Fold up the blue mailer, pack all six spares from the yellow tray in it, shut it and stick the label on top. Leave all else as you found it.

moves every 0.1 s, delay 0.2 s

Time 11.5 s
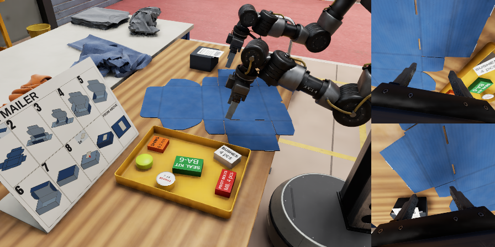C536 R547637550473596506479500402080e636608547 L536638456474596506479500402080e617611423

hold
L500499500500500501500
L498498499498501502500
L493496497496504504500
L487492495493507506500
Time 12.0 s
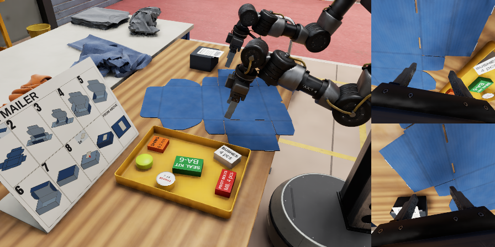C536 R547637550473596506479500402080e636608548 L536638456473596506479500402080e617611422

L481488494490510509500
L475481497487515513500
L469473506486522518500
L465464521486529522500
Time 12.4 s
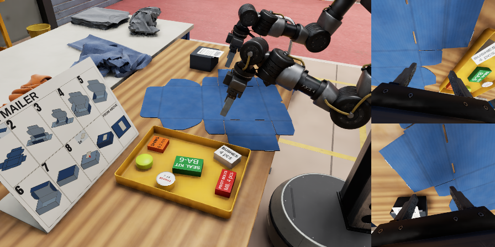C536 R547637550473596506479500402080e636608548 L530634454464593498469486406080e610609414

L466456538486537524500
L472451554485544525500e458471484
L483451566485549526500e455466485
L497458570483553524500e455461484
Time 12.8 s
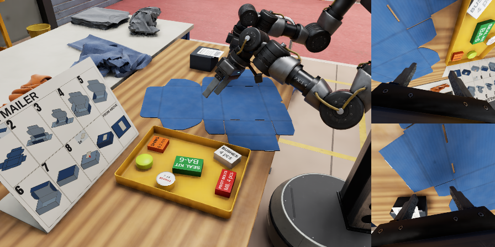C536 R547637550473596506479500402080e636608548 L518622461441580500446460425080e600603407

L512471565480556521500e459459484
L525485553477556518500e462455483
L535502534475554514500e465452480
L540517513472552509500e468449478
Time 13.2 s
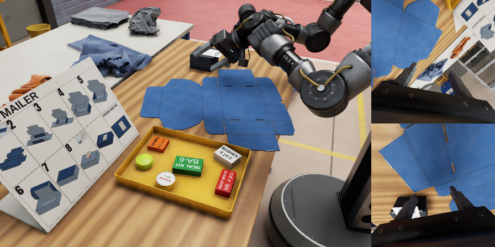C536 R547637550473596506479500402080e636608548 L516605487427561531433428485080e582588401

L541530490470548504500e472448478
L539536468469544500500e477448478
L536538448469539496500e482449477
L532534433470533493500e487450478
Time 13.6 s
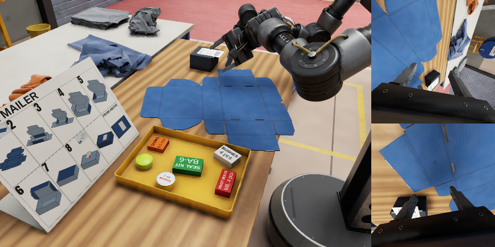C536 R547637550473596506479500402080e636608548 L530610494448568552458427554080e569569393

L528529425471527490500e490453480
L525521423474521488500e494459482
L523514425477517488500e497465484
L521508431480513488500e499470485
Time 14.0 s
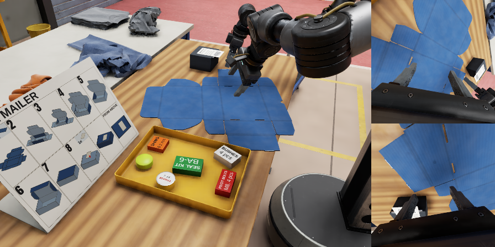C536 R547637550473596506479500402080e636608548 L542624470475589537488459590080e564550383

L517503441483509489500e499475490
L514500454487506491500e500481492
L510499469491504494500e500487495
L506499483495502496500e500492497
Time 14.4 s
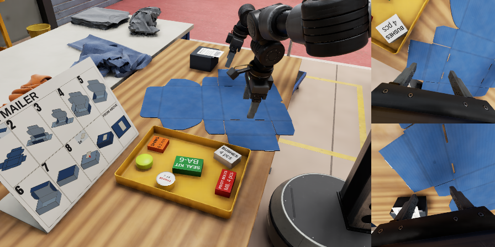C536 R547637550473596506479500402080e636608548 L551628440495599512502488599080e564536376

hold
hold
hold
hold
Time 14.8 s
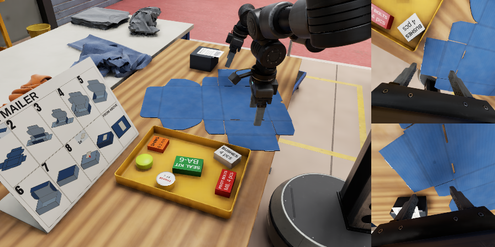C536 R547637550473596506479500402080e636608548 L553628434500600506504494600080e564534375

hold
R499499500
R496496500501498502500
R489492499504495505500
R481486498506492508500
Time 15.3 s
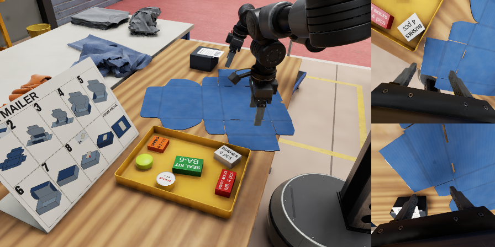C536 R547637550472596506480500402080e636608548 L553628434500600506504494600080e563534376

R474480495509488511500
R468474492511485514500
R464468487513481517500
R462464481514478519500
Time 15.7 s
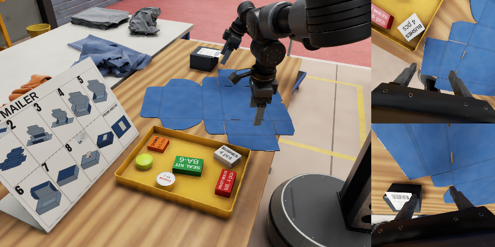C536 R537630548458590512494510401080e633606552 L553628434500600506504494600080e563534376

R462461474516474521500
R465460466517471522500
R470461458518468522500
R477464454517466523500e487481534
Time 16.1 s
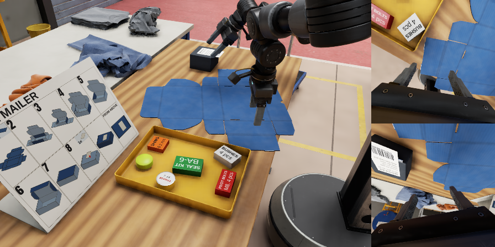C536 R524617540435575512517530406080e629603558 L553628434500600506504494600080e563534376

R486469455514466523500e489477542
R498478462508467520500e493474548
R510487470503468516500e497471552
R521495476501467511500e499465555
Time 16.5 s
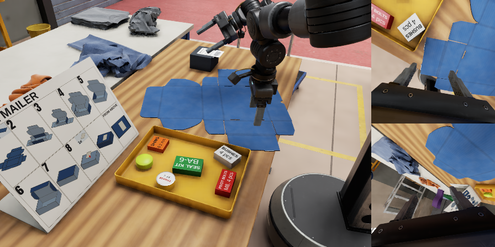C536 R516604523414551492541558429080e623595571 L553628434500600506504494600080e563534376

R529500476505463507500e495457552
R533501473514459505500e485449541
R530500473523458506500e475446527
R526498478529459508500e469443515
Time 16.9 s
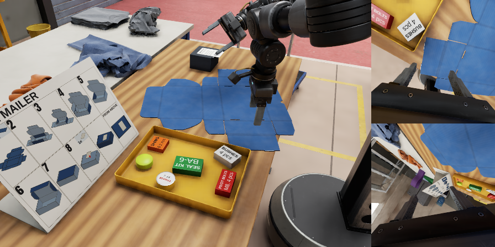C536 R524602513420541456559568457080e622582591 L553628434500600506504494600080e563534376

R523500489532461508500e470443509
R523502503533462507500e473441506
R523504517532464505500e477440505
R522502530531467503500e482438505
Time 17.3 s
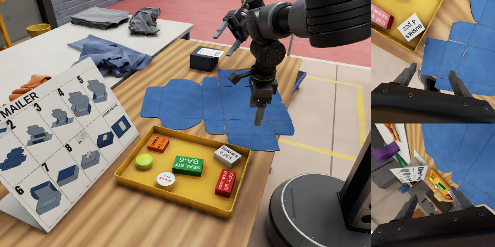C536 R534602506445556438558579520080e612561599 L553628434500600506504494600080e563534376

R521500540530471501500e487439504
R519496548528474499500e492442503
R518493553526477497500e494444501
R517489556525480496500e497446500
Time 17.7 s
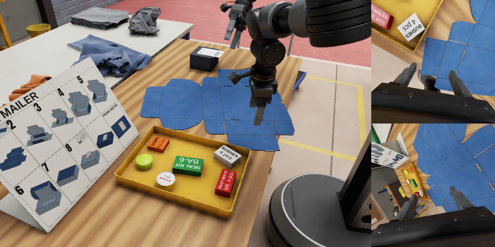C536 R543603518468578447535562570080e604538601 L553628434500600506504494600080e563534376

R517485558523483495500e500449498
R517481556520486494500e503456499
R516479552517489493500e505461499
R515477547515491493500e505461497
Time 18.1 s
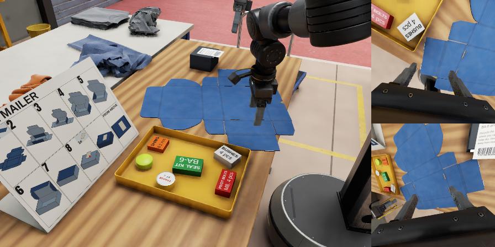C536 R550597543485594471515531594080e605513603 L553628434500600506504494600080e563534376

R515479542513493494500e505467496
R513480535511495495500e505471496
R511482529509496495500e505479498
R509485522507497496500e504484498
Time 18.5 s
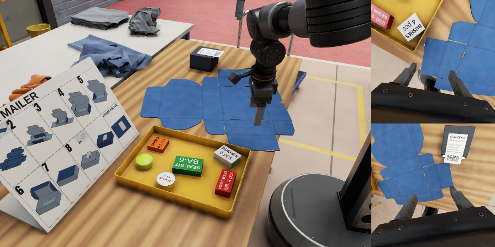C536 R555590559494599485508515599080e607502602 L553628434500600506504494600080e563534376

R506490515505498497500e502490498
R504494509e501493498
hold
hold
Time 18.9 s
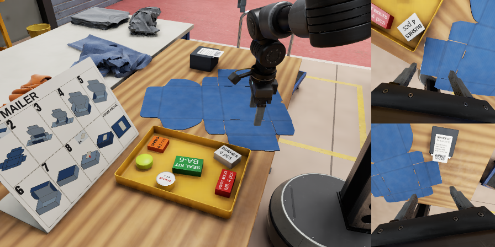C536 R559585567499600493504507600080e609496602 L553628434500600506504494600080e563534376

hold
R499514499 L500504500
R499529499 L500508500
R499546500 L500514500
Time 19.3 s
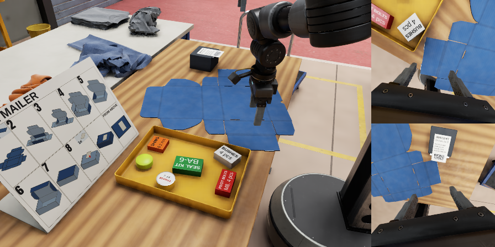C536 R559585567500600494504506600080e609495602 L553628434500600506504494600080e563534376

R499555501 L499516500
R501561500 L500515500
R502562499e490538496 L500513500
R502562499 L500513500
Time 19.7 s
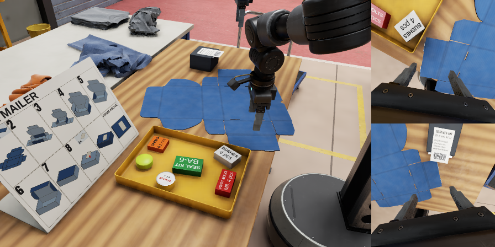C536 R558603567500600494504506600080e605505602 L553634434501600506504494600080e564537376

R501561500 L501516500
R499561500 L500520500
R499558500 L500523499
R499550500 L500520499
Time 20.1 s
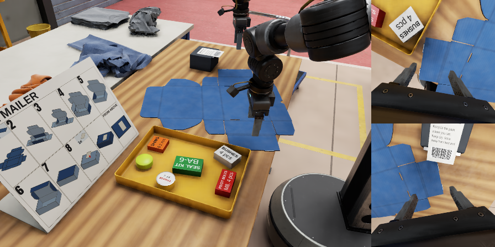C536 R559631567500600494504506600080e601525598 L553640434500600506504494600080e564542378

R500538500 L501514499
R500521500 L500507500
hold
hold
